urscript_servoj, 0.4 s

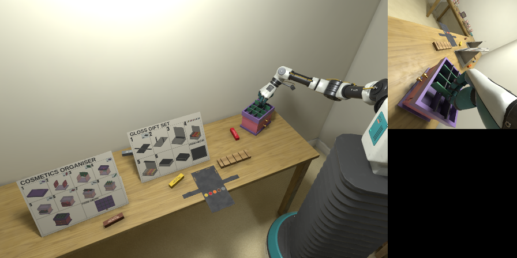R joints 21 52 66 84 -75 -86, 466 -534 944, 24 -9 -97, 51 86 5, 0, tips 14 39 124, 24 52 125, 6 52 125, -10 43 55, -22 42 50. Torso joints 451. Base. Camera 566 835 1981, 19 -70 -69, -97 -24 -2
servoj([0.3687, 0.9066, 1.1494, 1.4715, -1.3113, -1.4968])
rq_move(255)
set_thumb([0.014, 0.039, 0.124])
set_index([0.024, 0.052, 0.125])
set_middle([0.006, 0.052, 0.125])
set_ring([-0.010, 0.043, 0.055])
set_little([-0.022, 0.042, 0.050])
set_torso([0.451])
set_base([0.000, 0.000, 0.0000])

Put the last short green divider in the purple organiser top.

servoj([0.3752, 0.9054, 1.1344, 1.4715, -1.3148, -1.5081])
set_thumb([0.016, 0.055, 0.118])
set_index([0.021, 0.043, 0.121])
set_middle([0.005, 0.043, 0.121])
set_base([0.000, 0.000, -0.0002])
